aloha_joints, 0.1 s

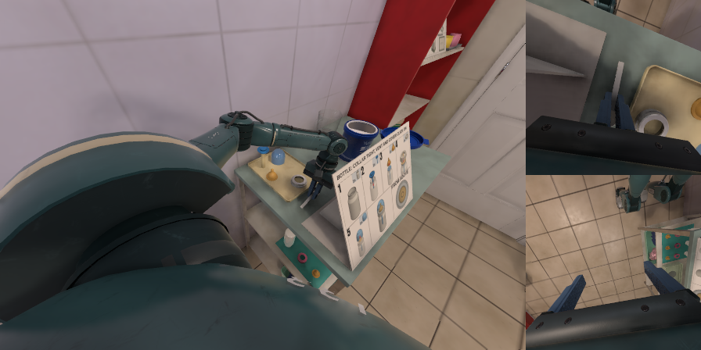R joints 16 124 -14 128 123 -71 25, 301 -368 272, 3 7 -100, 2 100 7, 104. L joints 72 42 -87 75 87 -88 38, 490 278 36, -23 -2 -97, -10 100 0, 9. Torso joints 406. Base. Head 51 44. Camera 81 65 538, 45 56 -69, 78 -63 0
[1.251, 0.741, -1.511, 1.301, 1.523, -1.539, 0.655, 0.08, 0.285, 2.167, -0.245, 2.230, 2.140, -1.240, 0.431, 0.94, 0.406, 0.000, 0.000, 0.000, 0.893, 0.760]

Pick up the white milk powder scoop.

[1.330, 0.807, -1.492, 1.384, 1.590, -1.591, 0.684, 0.05, 0.344, 2.075, -0.240, 2.218, 2.240, -1.160, 0.480, 0.62, 0.404, 0.000, 0.000, 0.000, 0.892, 0.760]
